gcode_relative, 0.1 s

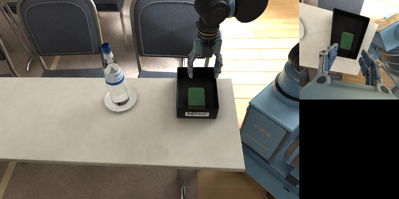R 458 444 190, 0 0 -100, -71 -70 0, 76. Camera 58 965 872, 50 -34 -79, -65 -76 -8

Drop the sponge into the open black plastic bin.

M2
